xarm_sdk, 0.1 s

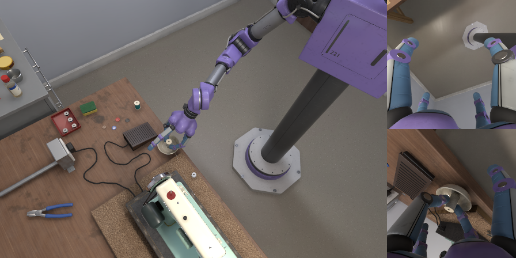R 604 -462 16, 54 -19 -82, 33 95 0, 19, tips 0 -19 178, 116 0 177, 0 19 179, -117 0 177. L 329 363 560, 0 0 -100, 0 -100 0, 195, tips 0 110 179, 110 0 179, 0 -110 179, -110 0 179. Camera 1045 -140 1174, -43 -21 -88, -55 83 7
right.set_servo_cartesian([604.1, -461.5, 16.2, 179.9, 35.0, 161.0])
right.set_gripper_position(83)
right.move_thumb(0.0, -19.5, 178.3)
right.move_index(115.9, 0.0, 176.8)
right.move_middle(-0.1, 19.3, 178.8)
right.move_ring(-116.6, 0.0, 176.6)
left.set_servo_cartesian([328.6, 363.5, 559.7, 180.0, 0.0, 0.0])
left.set_gripper_position(850)
left.move_thumb(0.0, 109.8, 178.8)
left.move_index(109.9, 0.0, 178.8)
left.move_middle(0.0, -109.9, 178.8)
left.move_ring(-109.9, 0.0, 178.8)

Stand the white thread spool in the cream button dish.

right.set_servo_cartesian([603.9, -461.8, 14.3, 179.9, 35.0, 160.9])
right.set_gripper_position(20)
right.move_thumb(0.0, -12.5, 174.6)
right.move_index(115.8, 0.0, 176.8)
right.move_middle(0.0, 7.0, 172.5)
right.move_ring(-116.3, 0.0, 176.8)
left.set_servo_cartesian([328.5, 363.4, 559.7, 180.0, 0.0, 0.0])
